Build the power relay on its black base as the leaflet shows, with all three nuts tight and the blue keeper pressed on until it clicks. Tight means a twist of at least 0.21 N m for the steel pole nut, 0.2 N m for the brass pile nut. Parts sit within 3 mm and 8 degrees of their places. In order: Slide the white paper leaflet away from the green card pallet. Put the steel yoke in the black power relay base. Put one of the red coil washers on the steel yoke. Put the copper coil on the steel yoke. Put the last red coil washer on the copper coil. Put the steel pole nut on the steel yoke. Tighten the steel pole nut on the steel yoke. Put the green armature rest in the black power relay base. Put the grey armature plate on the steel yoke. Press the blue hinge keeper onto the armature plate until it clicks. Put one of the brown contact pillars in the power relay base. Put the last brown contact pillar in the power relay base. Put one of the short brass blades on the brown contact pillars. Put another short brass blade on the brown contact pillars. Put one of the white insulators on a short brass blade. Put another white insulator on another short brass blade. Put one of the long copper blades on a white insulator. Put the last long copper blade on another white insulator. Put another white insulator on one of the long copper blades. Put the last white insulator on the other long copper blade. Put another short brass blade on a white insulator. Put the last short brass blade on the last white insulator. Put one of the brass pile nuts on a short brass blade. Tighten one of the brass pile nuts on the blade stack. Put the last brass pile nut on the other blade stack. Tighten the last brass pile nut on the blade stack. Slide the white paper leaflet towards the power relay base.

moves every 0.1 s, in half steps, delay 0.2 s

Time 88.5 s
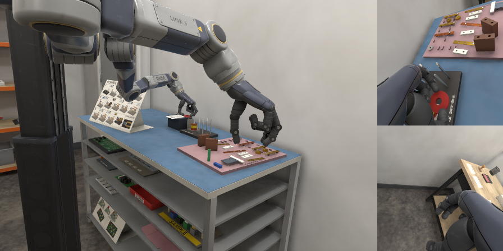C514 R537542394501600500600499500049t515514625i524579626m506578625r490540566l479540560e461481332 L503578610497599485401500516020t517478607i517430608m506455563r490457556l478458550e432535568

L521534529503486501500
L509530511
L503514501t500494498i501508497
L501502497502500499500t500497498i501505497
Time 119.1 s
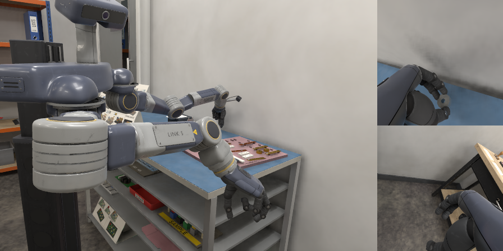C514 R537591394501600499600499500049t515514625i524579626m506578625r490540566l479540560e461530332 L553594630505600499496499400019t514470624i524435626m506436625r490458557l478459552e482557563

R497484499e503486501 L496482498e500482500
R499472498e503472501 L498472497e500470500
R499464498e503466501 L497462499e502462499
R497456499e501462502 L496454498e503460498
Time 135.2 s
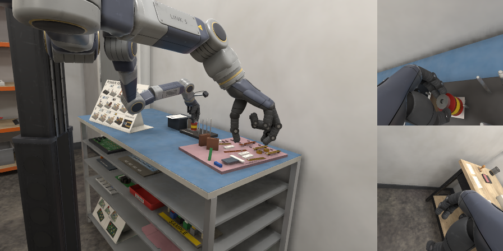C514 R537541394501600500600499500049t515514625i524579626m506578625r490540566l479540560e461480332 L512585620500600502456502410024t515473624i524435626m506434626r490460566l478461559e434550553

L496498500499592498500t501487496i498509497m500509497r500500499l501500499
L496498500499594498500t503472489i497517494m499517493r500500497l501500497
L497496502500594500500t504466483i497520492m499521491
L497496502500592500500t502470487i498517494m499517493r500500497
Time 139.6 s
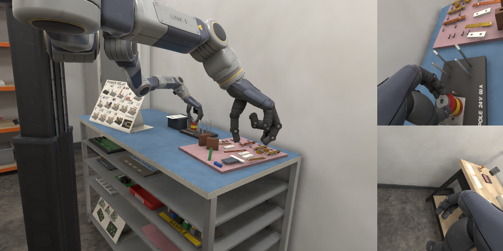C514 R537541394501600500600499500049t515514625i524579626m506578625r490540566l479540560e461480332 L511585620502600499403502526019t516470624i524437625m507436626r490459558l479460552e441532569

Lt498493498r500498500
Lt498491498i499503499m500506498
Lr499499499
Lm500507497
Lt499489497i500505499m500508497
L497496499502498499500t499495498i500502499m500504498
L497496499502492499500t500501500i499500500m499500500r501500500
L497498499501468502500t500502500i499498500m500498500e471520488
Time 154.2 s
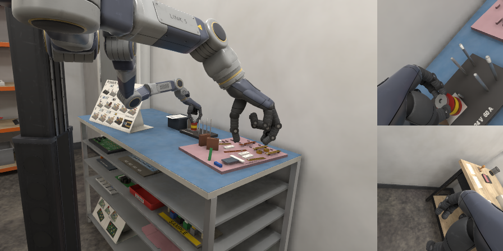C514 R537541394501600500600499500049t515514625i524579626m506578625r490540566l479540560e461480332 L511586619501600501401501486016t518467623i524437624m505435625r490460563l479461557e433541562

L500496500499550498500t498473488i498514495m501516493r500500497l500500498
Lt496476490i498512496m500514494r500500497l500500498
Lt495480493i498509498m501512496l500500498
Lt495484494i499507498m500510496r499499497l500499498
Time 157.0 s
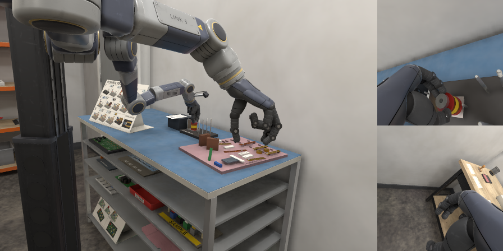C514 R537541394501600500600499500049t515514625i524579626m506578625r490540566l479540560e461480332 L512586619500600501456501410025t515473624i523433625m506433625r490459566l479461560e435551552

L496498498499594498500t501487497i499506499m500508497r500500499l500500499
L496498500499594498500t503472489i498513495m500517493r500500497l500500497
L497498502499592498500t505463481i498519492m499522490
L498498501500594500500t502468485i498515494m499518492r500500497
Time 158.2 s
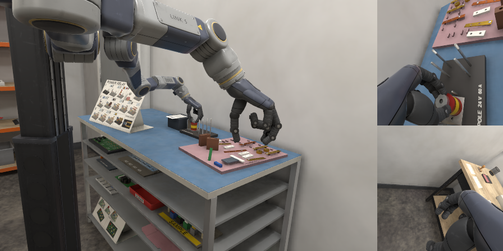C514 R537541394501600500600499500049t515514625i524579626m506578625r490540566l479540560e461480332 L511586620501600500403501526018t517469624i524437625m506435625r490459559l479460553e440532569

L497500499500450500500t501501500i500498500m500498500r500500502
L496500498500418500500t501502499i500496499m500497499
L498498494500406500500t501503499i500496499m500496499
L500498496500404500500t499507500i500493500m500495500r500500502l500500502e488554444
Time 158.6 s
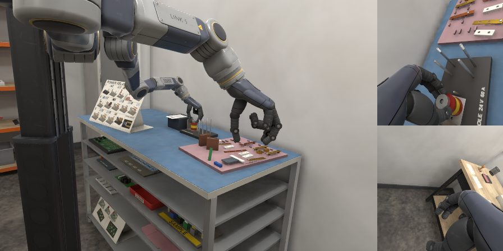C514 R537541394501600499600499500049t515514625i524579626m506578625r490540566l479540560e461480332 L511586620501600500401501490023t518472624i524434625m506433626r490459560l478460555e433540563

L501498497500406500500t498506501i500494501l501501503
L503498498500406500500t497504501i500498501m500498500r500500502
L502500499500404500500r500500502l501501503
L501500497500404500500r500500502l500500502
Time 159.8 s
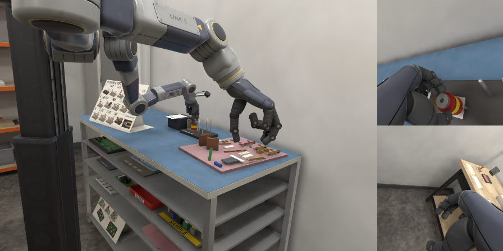C514 R537541394501600500600499500049t515514625i524579626m506578625r490540566l479540560e461480332 L512586619501600502474502403035t515478625i524429625m506428625r490459566l479461560e440551550

L499498498500512500500t500494500i500505500m500504500
L497498499500520500500t500495500i500505500m500504500
L497500499500536500500m500504500e477498505
L496500498500564500500t500497499i500502500m500501500
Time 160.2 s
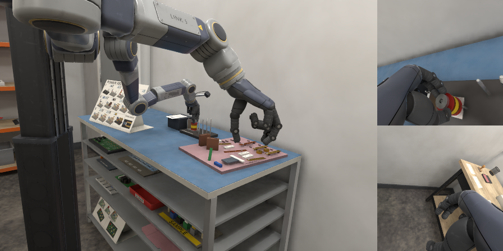C514 R537541394501600500600499500049t515514625i524579626m506578625r490540566l479540560e461480332 L512585619500600502468502405024t515472625i524434625m506432625r490459566l479461560e439552550

L494498499500584500500t501481494i499509497m500508497r500500498l500500498
L496498500500592500500t503470487i498515494m500514494r500500497
L497498499499594498500t502473489m500513494l501500497
L498498501499594498500t502475490i497514495m500513494r500500497
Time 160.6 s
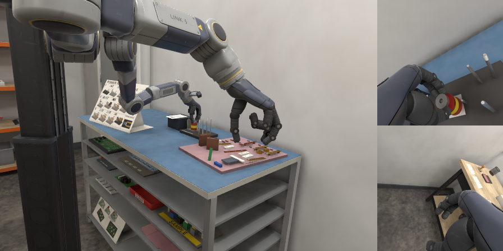C514 R537541394501600500600499500049t515514625i524579626m506578625r490540566l479540560e461480332 L511586619500600501420501440019t516468624i524436625m506434625r490459564l479461558e432549554

L498498501499594498500m500513495r500500497l501499497
L498498501499594498500t501476491i497513496
L500498500501578497500t501477491i498512496m500511496r500500497l500500498
L500496500501542497500t500478492l500500498
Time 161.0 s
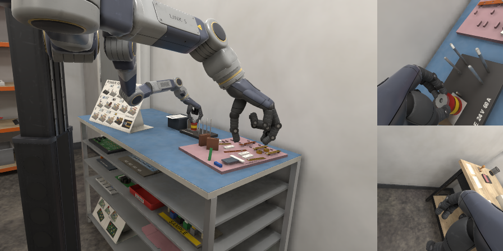C514 R537541394501600500600499500049t515514625i524579626m506578625r490540566l479540560e461480332 L511586620501600500400501499018t517468624i524436625m505435624r490459561l479460556e437537566

Lt499480493i498511497m500509497r500499497l500500498
Lt499482494i498510497m501508497l500499498
Lt499483494i498509497l500499498
L501498497501498502500t499490497i499506498m500505498l500500499
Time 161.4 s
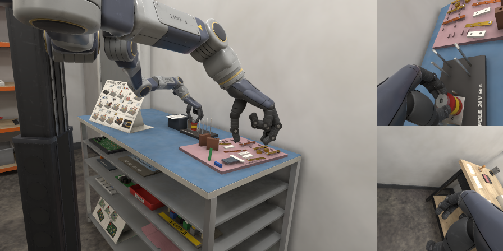C514 R537541394501600500600499500049t515514625i524579626m506578625r490540566l479540560e461480332 L511586620502600499403502526018t517469624i524436625m505435625r490459558l479460553e441533569

L501498497500494500500t500498500i500501500m499501500r500500501l500501501
L499498498500476500500t500501500i500498500m499499500r500501501
L496500498501440502500t500501500i500497500m500497500e452546466
L496500498501412502500t501502499i500496500m500496500
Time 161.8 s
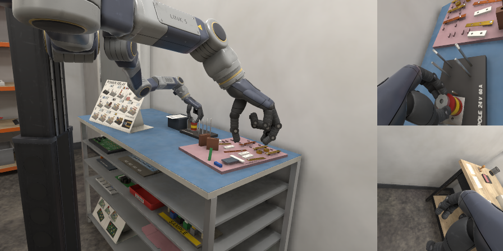C514 R537541394501600499600499500049t515514625i524579626m506578625r490540566l479540560e461480332 L511586620501600499402502521020t516471625i525436625m505435625r491459558l478460552e439535567

L500498496502404499500t501506500i500495500m500494500r500500501l500500501
L501498497501406497500t500506500i499495500m501496500r500500502l500500502
L501498497499408498500t499504500i499497500m501498500r499499504
L501500497500408500500t498502500r499500504
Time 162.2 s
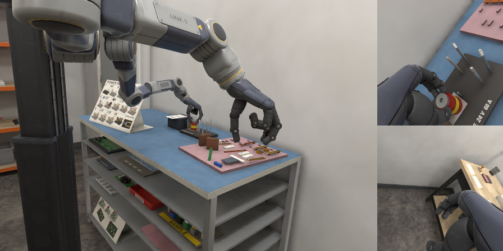C514 R537541394501600499600499500049t515514625i524579626m506578625r490540566l479540560e461480332 L511586619501600501409501458030t517475624i525431625m505430625r491459559l478460554e431547556

L501500497501406502500r500500504l500500502e535516480
L500498500501408502500r500500502
L498498501501442502500r500500502
L497500499501480502500r500500502l501500502
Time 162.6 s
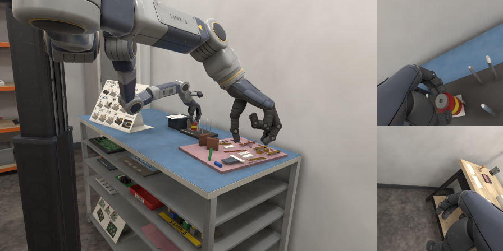C514 R538541394501600499600499500049t515514625i524579626m506578625r490540566l479540560e461480332 L512586619501600501458501409034t515478624i524429625m506429625r490459563l478460556e437551551

hold
hold
Ll500500502
hold
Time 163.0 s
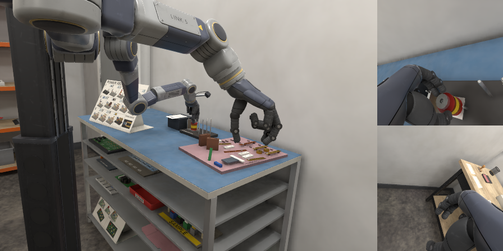C514 R537541394501600500600499500049t515514625i524579626m506578625r490540566l479540560e461480332 L511586619500600502474502403034t515478624i524429625m506429625r490459566l479460558e439551551

L499498498500502500500t500495500i500504500m500504500
L499498498499506498500
L497500499499512498500i500505500m500504500
L497500499500520500500t500496500i500505500m500501500
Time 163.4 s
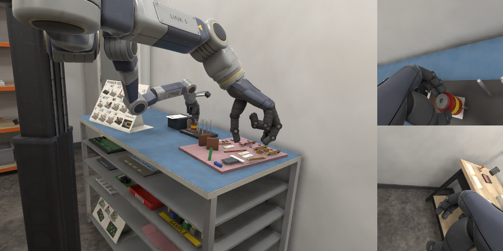C514 R538541394501600500600499500049t515514625i524579626m506578625r490540566l479540560e461480332 L512586619501600502472502404028t515475624i524432625m506431625r490459566l478461560e439551551

L496500498500542500500t500496500m500499500
L498498497498570501500t500496499i500501499m500502499e465490513
L497498499500586500500t501485495i499507497m500508497r500500498l501500498
L496498500500592500500t503471488i498514495m500516494r500500497
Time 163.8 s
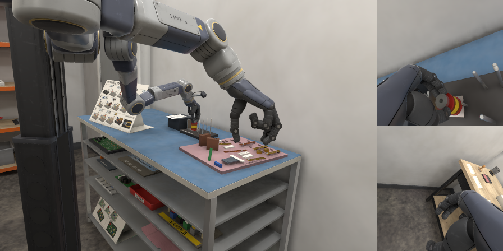C514 R537541394501600500600499500049t515514625i524579626m506578625r490540566l479540560e461480332 L512586619500600501442501418022t515470624i524435625m506431625r490459566l478461560e434550552

L496498500499594498500t504463481i497519493m499519492l501500497
L497498502499594498500t503465482r500500497
L496496505501592497500t502465483m499520492r500500497l500500498
L497498507499590498500t498468484i498514495l500500498
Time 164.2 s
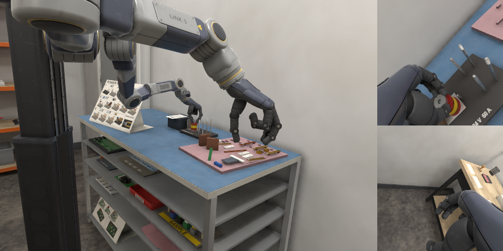C514 R537541393501600500600499500049t515514625i524579626m506578625r490540566l479540560e461480332 L511586619500600500403500475013t520465622i523440623m504434624r490459563l479460557e432543560

L500496507499572498500t496472487i498512496m502518493r500500497l500500498
L500496504501538497500t493477489i498510496m502514494l501499498
Lt490482492i498507497m502512495r500499497l500499498
Lt489487495i499504499m501509497l500499498
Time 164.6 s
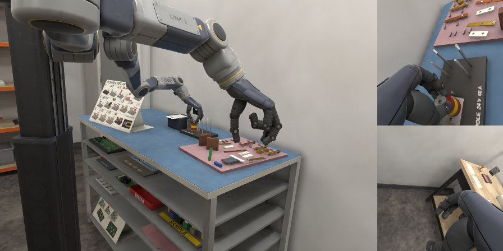C514 R537541394501600500600499500049t515514625i524579626m506578625r490540566l479540560e461480332 L511586619502600499403502526012t522465623i524440624m505435624r490459559l479460554e440533568

Lt488491497i499502500m501507498r500499498l500500498
L498500501500500500500i499501500r499499498l500499498
Lt491490496i499500500
Lr499499499
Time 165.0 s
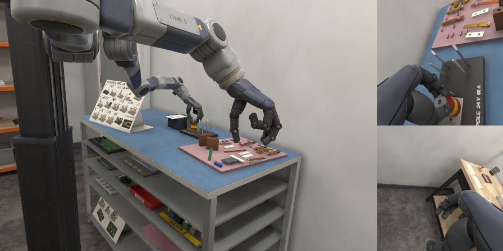C514 R537541393501600500600499500049t515514625i524579626m506578625r490540566l479540560e461480332 L511586618502600499404502526016t516468624i523440624m506434625r490458557l478459552e440533568

Lr500499499
L500500504500498500500t496492498m500505498
L500498504500492500500t500498500i500501500m500501500r500501500
L502498506501476502500t501500500i500500499m500499500r500501500
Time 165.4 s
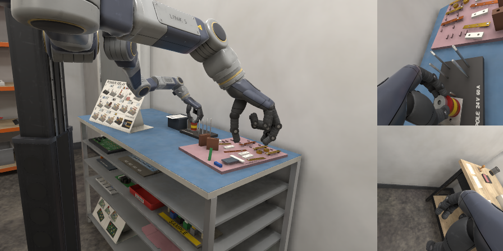C514 R537541393501600500600499500049t515514625i524579626m506578625r490540566l479540560e461480332 L511586619502600499403502526017t515469623i523439624m506434625r490457556l478458551e440533568

L500500504501442502500t501501500i500499500m500497500
L500500500500414500500t500502500i500498500m500496500
L499498498502404499500t500504500i500495500m500495500r500500501l500501501
L499496498502406499500t500506500i500493500m500496500r500502503l500502504
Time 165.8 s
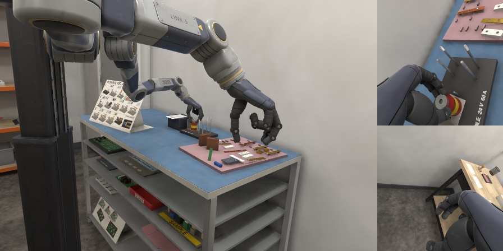C514 R538541394501600499600499500049t515514625i524579626m506578625r490540566l479540560e461480332 L511586619501600500401501486023t516472624i524436625m506431625r490458556l478458551e433541562

L501496497500406500500i499493500m500499500r500501506l500501503
L501498497500404500500i500496501r500501504l501501506e518526469
L501500497500404500500r500500503
L502500499500410500500r500499504l501501504
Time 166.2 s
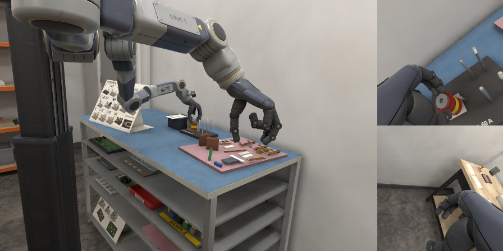C514 R537541394501600500600499500049t515514625i524579626m506578625r490540566l479540560e461480332 L511585619501600501436501424034t515477624i523428625m506428625r490460561l478460555e433550552

L500500500501442502500r500500504l500500502
L497500499501478502500
Lr500500502l500500501
Lr500500501
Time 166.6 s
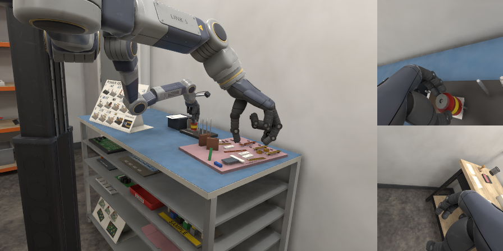C514 R538541394501600500600499500049t515514625i524579626m506578625r490540566l479540560e461480332 L512585619501600502475502403034t515478624i524429626m506428625r490460565l478461559e439551551

hold
hold
L499500498500504500500t500496500i500506500m500505500
L500500500500510500500
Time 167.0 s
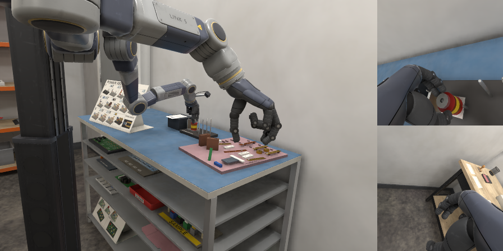C514 R537541394501600500600499500049t515514625i524579626m506578625r490540566l479540560e461480332 L511586619500600502475502403034t515478624i524429626m506428625r490460566l478461560e439551551

L500498500500518500500i500506500m500505500
L497498499498528501500t499497501i500504500m500505500
L496500498498554501500t499497501m501500500e470494509
L496500498500580500500t500496500
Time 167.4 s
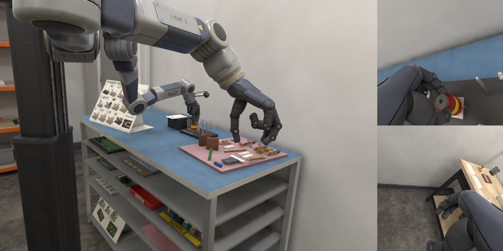C514 R537541394501600500600499500049t515514625i524579626m506578625r490540566l479540560e461480332 L512586619500600501456501410024t515473625i524435626m506434626r490460566l478461560e437551551

L496498498499592498500t500497499i499504499m500503499
L496498498499594498500t501491497i499507498m500508498r500500498l501500498
L496498500499594498500t501485495i498509497m499511496r500500497
L496498500499594498500t501482494i499510497m500510496l501500497
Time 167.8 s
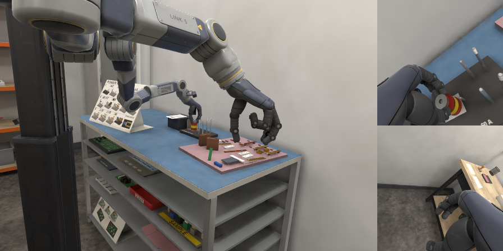C514 R537541394501600500600499500049t515514625i524579626m506578625r490540566l479540560e461480332 L511586619500600501413501451020t516470624i524437626m506434626r490460566l479461559e431547556

L498498501499594498500m499510496r500500497
L498498501499588498500t500480493i499511497m500511496r500500497l501500497
L500496500501554497500
Lt499482494i498510497r500500497l500500498
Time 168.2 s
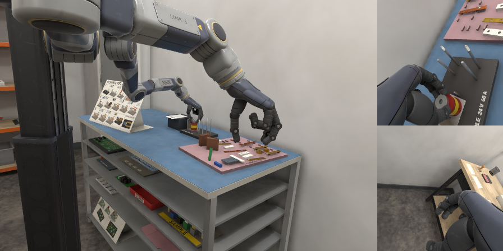C514 R537541394501600500600499500049t515514625i524579626m506578625r490540566l479540560e461480332 L511586619501600500403501523018t517470624i524438625m506436625r490460561l479461556e439534568

L500496500500504500500t498484495i498508497m499508497l500500498
Lt498487496i498506498m499507498r500499497l500500498
Lt497489497i499505498m500506498l500499498
L500498500500498500500t498492498i499504499m500504499
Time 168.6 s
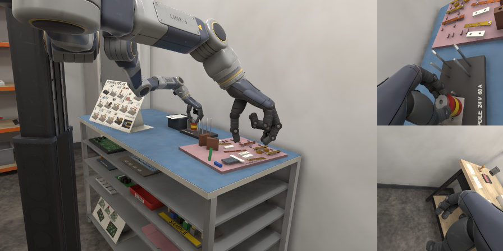C514 R537541394501600500600499500049t515514625i524579626m506578625r490540566l479540560e461480332 L511586619501600500404501526018t517470624i524438625m506436625r490460558l479461553e441532569

L500498500500494500500t500497499i500501499m500502499r500500501l500500501
L500498500500482500500t501500500i500499500m500499500
L497500499500450500500t500501500i500498500m500498500r500501501e458536475
L496500498500418500500t500502500i500497500m500496500
L500498496500406500500t500504500i500496500m500496500e468566439
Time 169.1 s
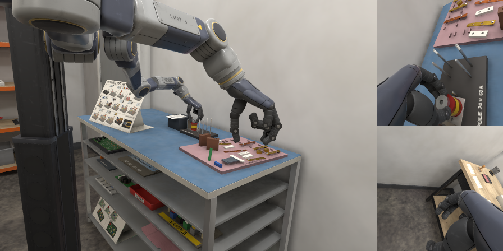C514 R537541394501600500600499500049t515514625i524579626m506578625r490540566l479540560e461480332 L511586620501600500401501515021t517472624i524437625m506435626r491460559l479460554e436536566

L500498496500404500500t499506500i500492500m500494500r500500503l500500502
L499498498500404500500t499504500m500496500r500500504l500501504
L502498499500406500500i500496500m500498500
L502498499501404502500m500501500l500500504
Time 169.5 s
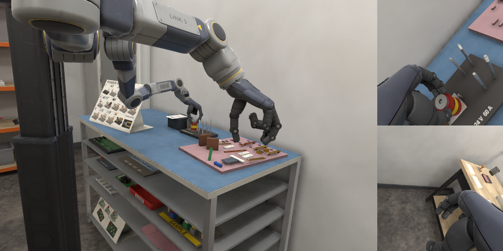C514 R537541394501600500600499500049t515514625i524579626m506578625r490540566l479540560e461480332 L511586619501600500415501447032t516476624i524431625m506429626r491460560l478460555e432549554

L499498498501404502500r500500502l501500502
L499498498503434501500
Lr500500502
hold
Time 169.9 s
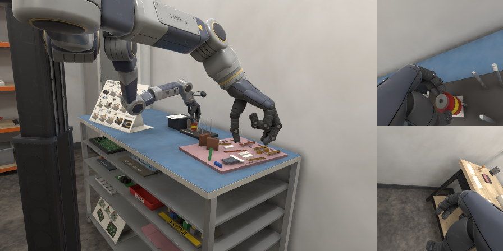C514 R538541394501600500600499500049t515514625i524579626m506578625r490540566l479540560e461480332 L512585619501600501469502405034t516478624i524428625m506429626r491460564l479461559e439552550

L497500499498500501500r499500502
hold
Lt499498500i500502500m500503500
L497500499500502500500t499495500i500505500m500506500
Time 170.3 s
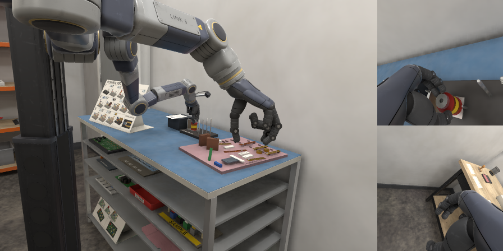C514 R537541394501600500600499500049t515514625i524579626m506578625r490540566l479540560e461480332 L512585619500600501474501403034t516478624i524428625m506429626r490460566l479461559e440552550

L497500499500508500500
L496500498500516500500t500495500i500505500m500506500
L496500498500524500500t500496500i500505500m500500499
L498500497500548500500t501493498i499503499m500505498r500499499
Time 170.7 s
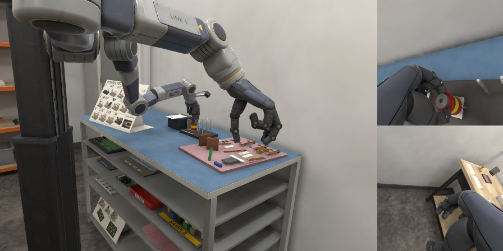C514 R537541394501600500600499500049t515514625i524579626m506578625r490540566l479540560e461480332 L512586619500600501468501405025t515473624i524433625m506433626r490460566l479461559e439552550

L497500495500576500500t502481494i498509497m500511495r500499498l500499498e464490514
L496498498500590500500t503470487i497515494m499518492r500500497l500500497
L496496498499594498500t504466484i497519493m499520491r500500497
L497496499499594498500t504466483m499521490r500500497l501500498
